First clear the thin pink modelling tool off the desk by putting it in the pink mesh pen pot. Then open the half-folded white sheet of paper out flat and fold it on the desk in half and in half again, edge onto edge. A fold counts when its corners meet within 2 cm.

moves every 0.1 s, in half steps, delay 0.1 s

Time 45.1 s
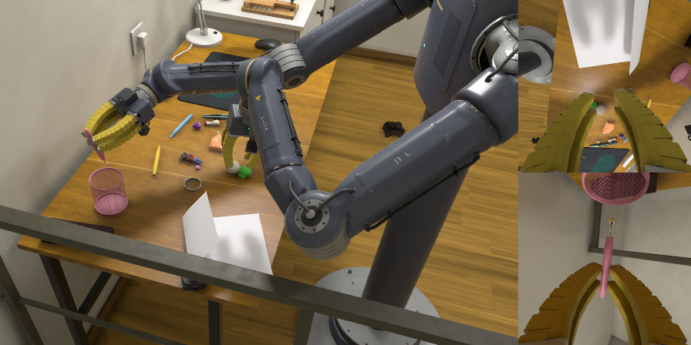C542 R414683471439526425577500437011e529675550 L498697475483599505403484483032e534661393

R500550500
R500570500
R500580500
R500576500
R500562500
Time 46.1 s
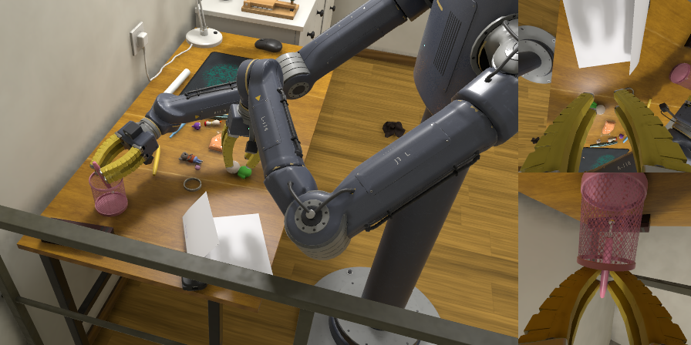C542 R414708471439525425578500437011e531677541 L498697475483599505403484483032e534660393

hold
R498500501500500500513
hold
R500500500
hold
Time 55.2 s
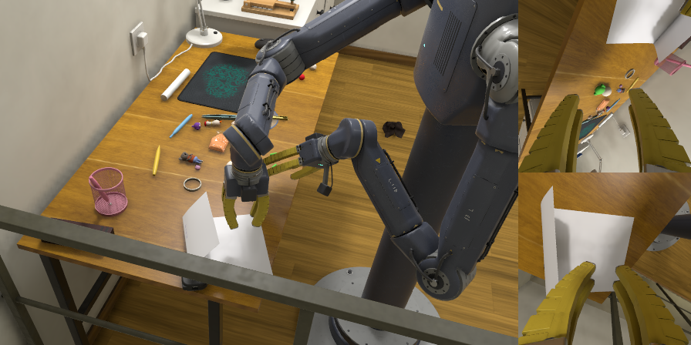C542 R503716444500600499599501517032e522660529 L525713486434569528427450454077e611713411

hold
hold
R500500500
hold
R500504500 L500502500502500499500
R498518501 L505502495509498502500
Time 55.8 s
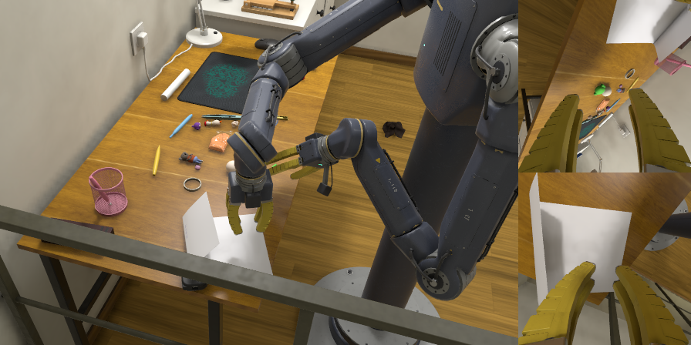C542 R505718443500600500599500516032e523662527 L525713486434569529427450454077e611713411

R496536499 L511504487520494505500
R493554498 L519506477537490509500
R491564498 L527508468551486514500
R493562498 L531508459558484516500e610464405
R495552497 L533506458556484518500e614460423
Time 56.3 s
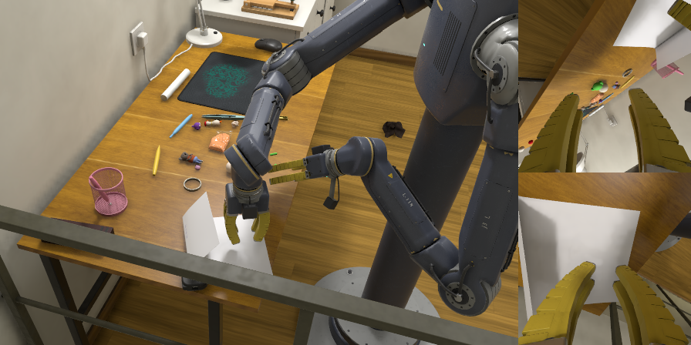C542 R503729443501600500599499516032e527666525 L528714482428558539433460438077e623711398

R498540499 L534508450547486521500e622460452
R498526501 L538512440531486525500
R501512504499496502500 L541516429510486529500
R505508511501490502500 L541520421492486531500
R508508525500482500500 L540520417483486531500
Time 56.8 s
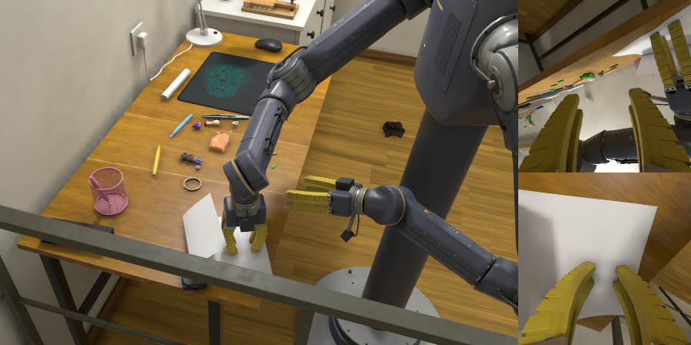C542 R503737442500600500598500517032e530670524 L537717468415529544448473419077e654701388

R513508540500470500500 L540522417481486530500
R519508555502460499500 L541520419479484530500
R523508564502452499500e499518566 L540520423480484528500
R524508568501448498500e500518572 L533518438485488522500
R523508571501446498500 L522512457489492515500
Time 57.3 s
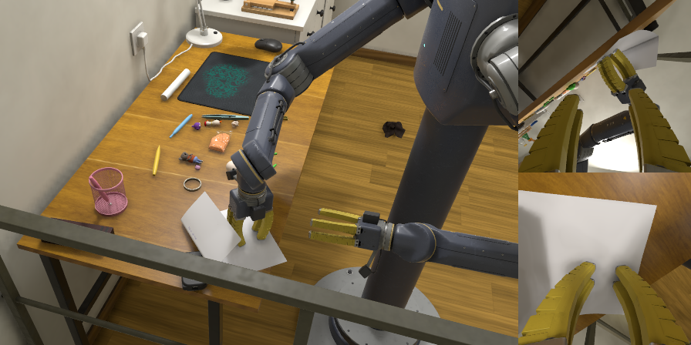C542 R506737452499600500590501544032e529673536 L547721447406511531468449420077e683694407

R523508571502446499500 L510506477494494508500
R523508573502446499500
R525508572501446498500 L499502498
R524508570501446498500
R523508566501450498500
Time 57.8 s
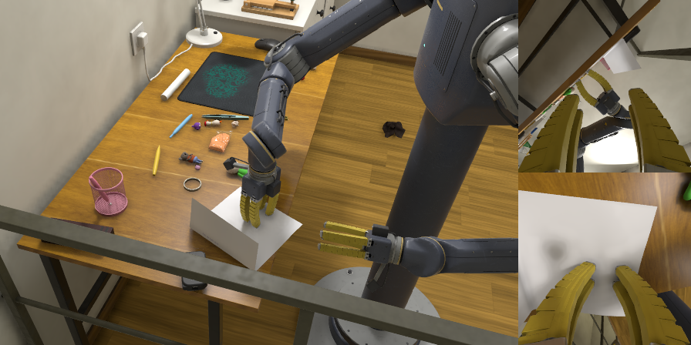C542 R512737469499600499559501581032e528674554 L550723441404506527475443422077e688693416

R520508559502456499500
R516508545502466499500
R510508530501478498500
R506508517501488498500
hold
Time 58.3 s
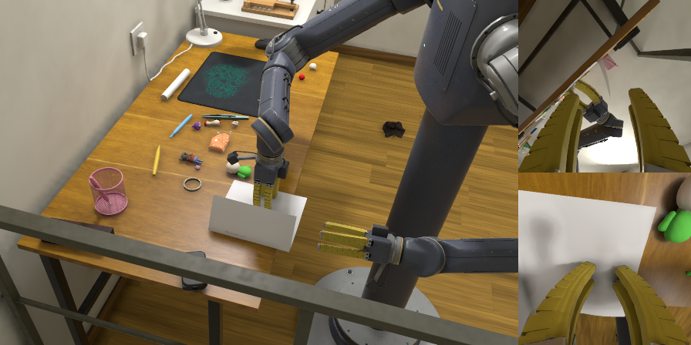C542 R517737481500600499528501596032e529674567 L550723441404506527475443422077e688693416

hold
hold
hold
hold
hold
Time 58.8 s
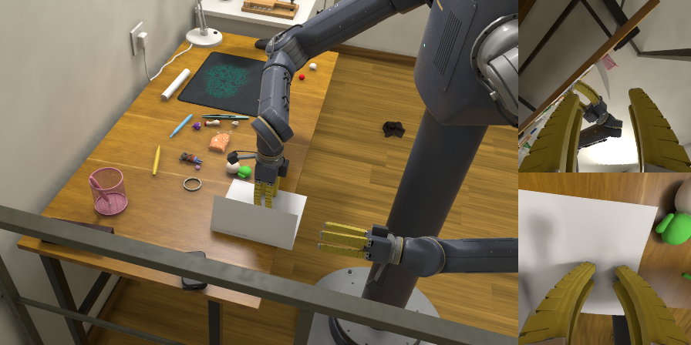C542 R517737482500600500526500596032e529674568 L550723441404506527475443422077e688693416

hold
L481498507506500498460
L460498513514498496460
L439496518523498494460
L431496522525498493500
L431496522519500495500
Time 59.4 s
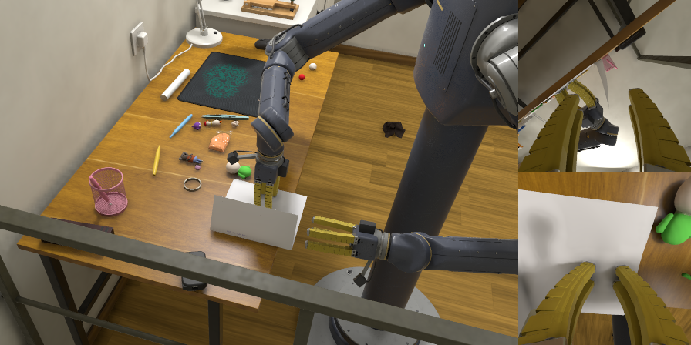C542 R517737482500600500526500596032e529674567 L540723444404505526475453415074e682697415

L439498518510500497460
L452500513504500499460
L463500510501500498460
L481500505499500498463
hold
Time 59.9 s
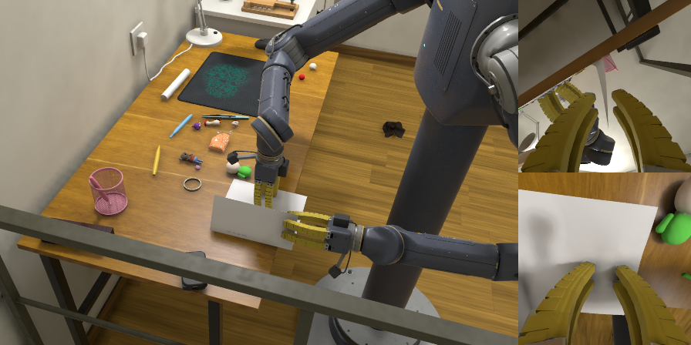C542 R517737482500600500526500596032e529674567 L527722448404505526474460412020e668704413

hold
hold
hold
hold
hold
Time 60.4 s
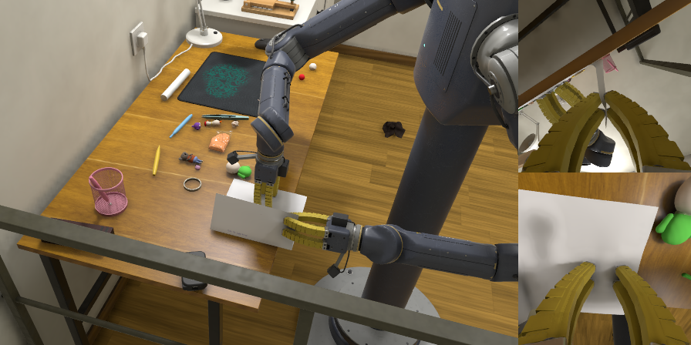C542 R517737482500600500526500596032e529674567 L527722448404506526474459412000e667704412

hold
hold
hold
hold
hold
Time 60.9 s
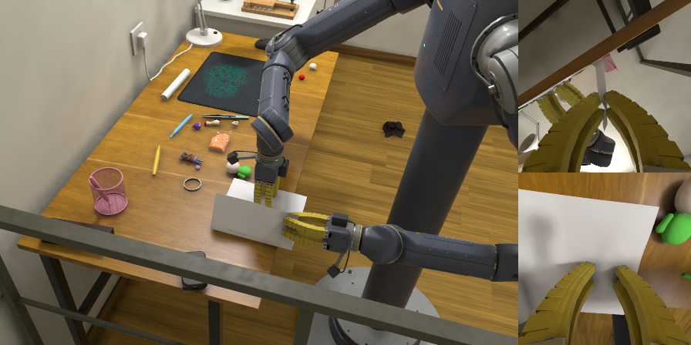C542 R517737482500600500526500596032e529674567 L527722448404506526474459412000e667704412

hold
hold
hold
hold
hold
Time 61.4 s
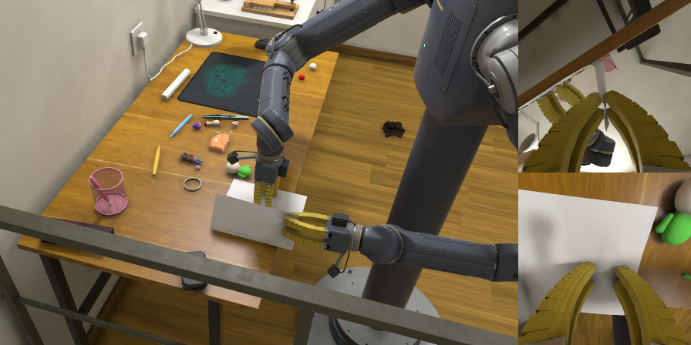C542 R517737482500600500526500596032e529674567 L527722448404506526474459412000e667704412

hold
hold
hold
hold
hold
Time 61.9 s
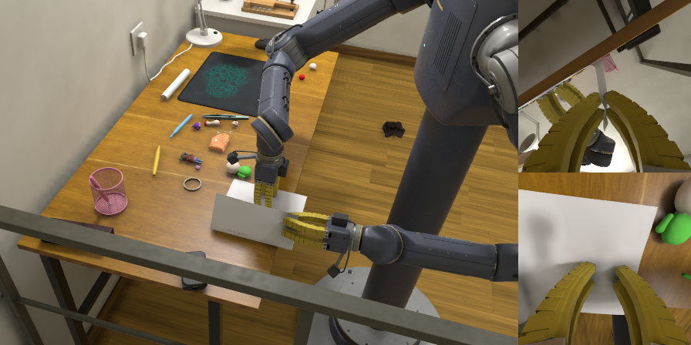C542 R517737482500600500526500596032e529674567 L527722448404505526474459412000e667704412

hold
hold
hold
hold
hold
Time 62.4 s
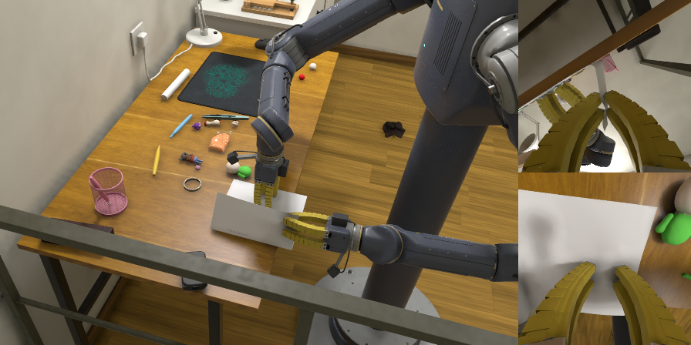C542 R517737482500600500526500596032e529674567 L527722448404506526474459412000e667704412

hold
hold
hold
hold
hold
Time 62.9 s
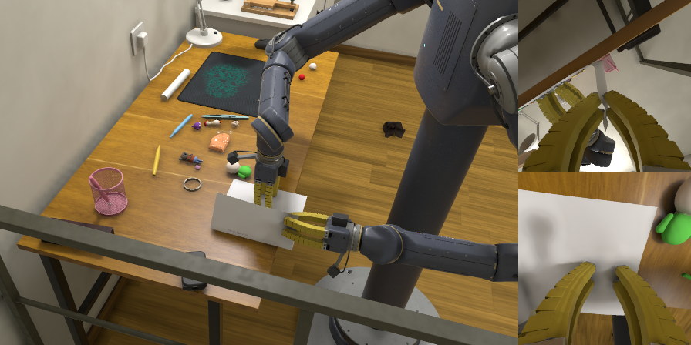C542 R517737482500600500526500596032e529674567 L527722448404506526474459412000e667704412

hold
hold
hold
hold
hold
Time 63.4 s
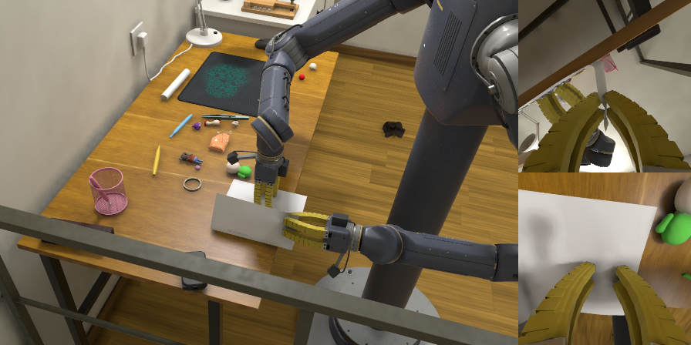C542 R517737482500600500526500596032e529674567 L527722448404505526474459412000e667704412

hold
hold
hold
hold
hold
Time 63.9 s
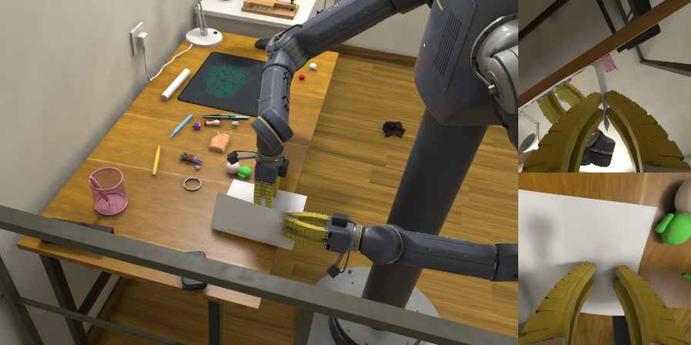C542 R517737482500600500526500596032e529674567 L527722448404505526474459412000e667704412

hold
hold
hold
hold
hold
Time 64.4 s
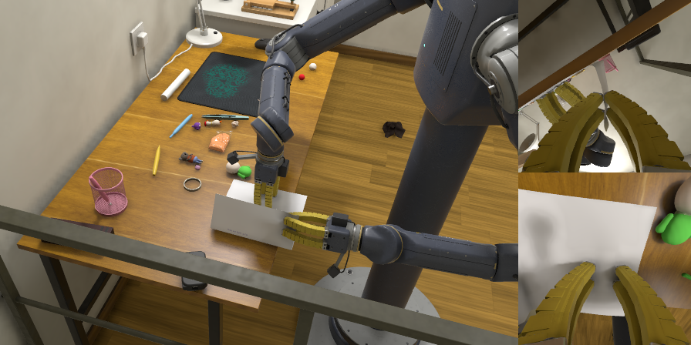C542 R517737482500600500526500596032e529674567 L527722448404506526474459412000e667704412

hold
hold
hold
hold
hold
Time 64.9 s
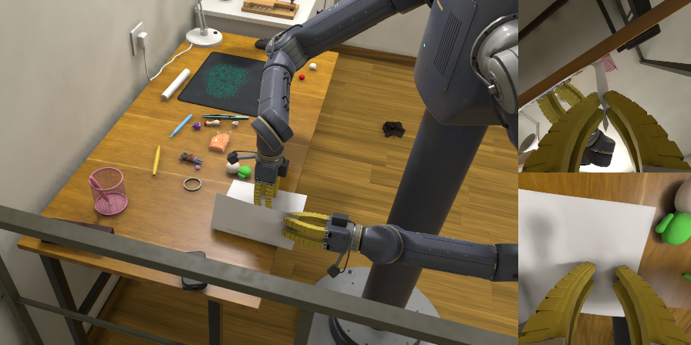C542 R517737482500600500526500596032e529674567 L527722448404505526474459412000e667704412

hold
hold
hold
hold
hold
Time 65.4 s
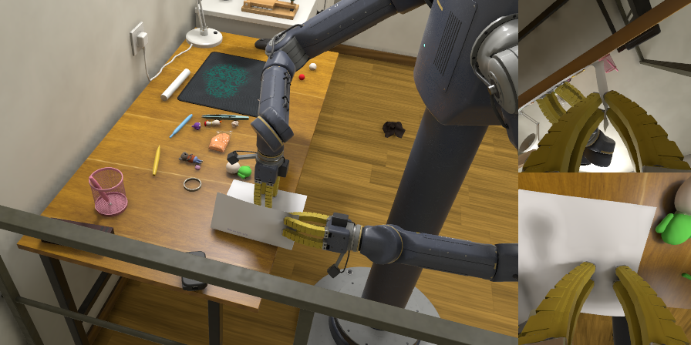C542 R517737482500600500526500596032e529674567 L527722448404505526474459412000e667704412

L499500496506500498500
L498498492515500496500
L495496483529498492500
L494494477541498489500
L491496467554498486500
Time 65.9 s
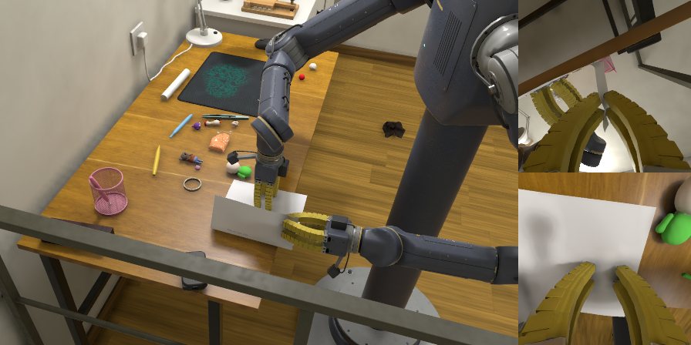C542 R517737482500600500526500596032e529674567 L526721445404506526473478406000e666704409

L490500461566496483500
L488506455575494480500
L488512454583494478500
L487520452588496479500
L488528455589496477500
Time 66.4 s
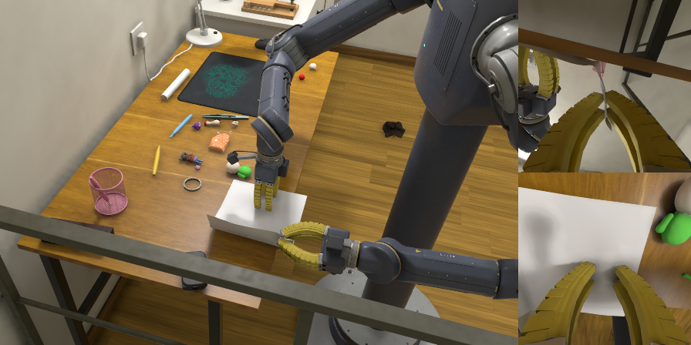C542 R517737482500600500526500596032e529674567 L524723435404505526478540411000e663703401

L490534461589494475500
L492538469586494473500
L494542477578494475500
L495542481570494476500
L497536488558494479500
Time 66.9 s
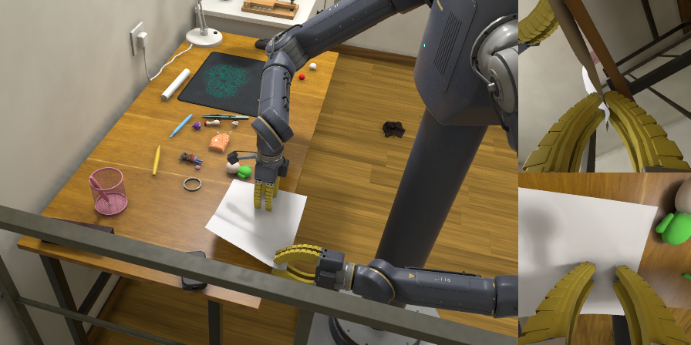C542 R517737482500600500526500597032e529674567 L521733427404508527497593464000e658701391

L498528492547494484500
R502508506 L500520494532496489500
L501512496519498493500
L501506496507498496500
hold
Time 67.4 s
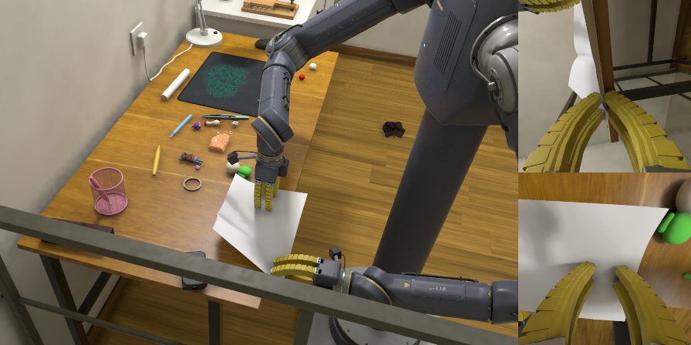C542 R517737482500600499526501596032e529674568 L521738426404510527510599497000e655701388

hold
L501500496498500501500
hold
hold
hold
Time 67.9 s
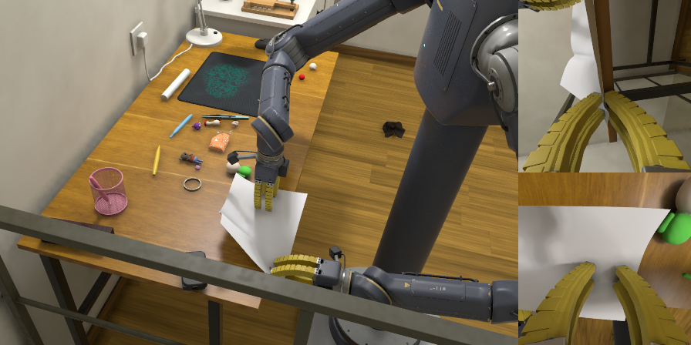C542 R517737482500600499526501596032e529674568 L521738426404510526510599498000e655701388

hold
hold
hold
hold
hold
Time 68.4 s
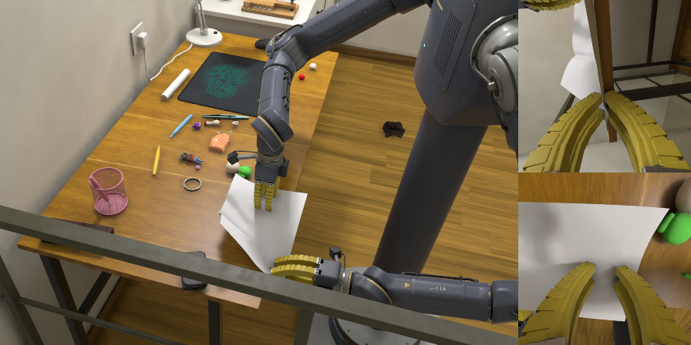C542 R517737482500600499526501596032e529674568 L521738426404511526510599498000e655701388

hold
hold
hold
hold
hold
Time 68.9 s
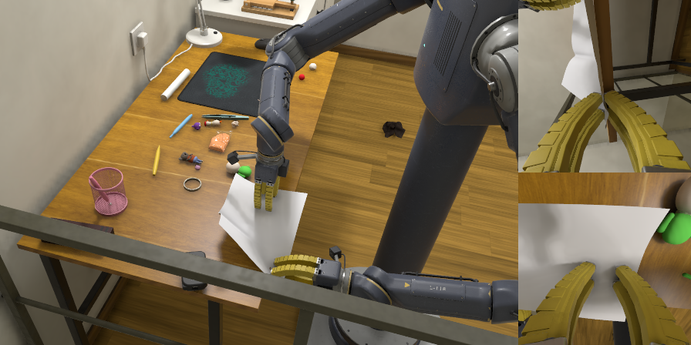C542 R517737482500600499526501596032e529674568 L521738426404511526510599498000e655701388

hold
hold
hold
hold
hold
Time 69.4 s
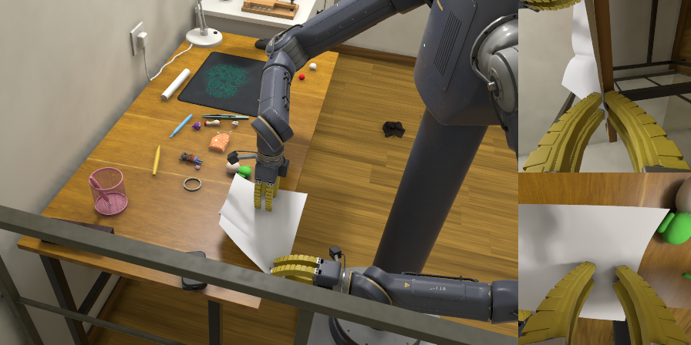C542 R517737482500600499526501596032e530674568 L521738426404510526510599498000e655701388

hold
hold
hold
hold
hold
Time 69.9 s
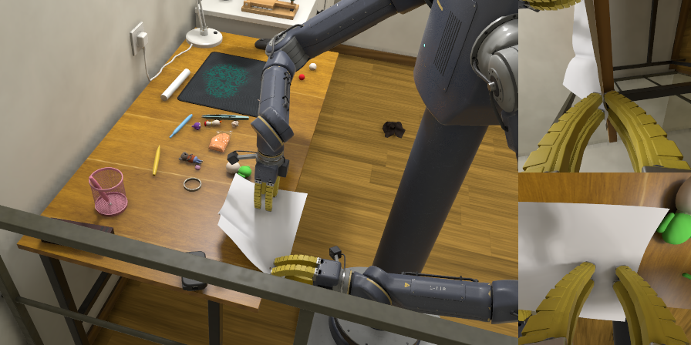C542 R517737482500600499526501596032e530674568 L521738426404511526510599498000e655701388

hold
hold
hold
hold
hold
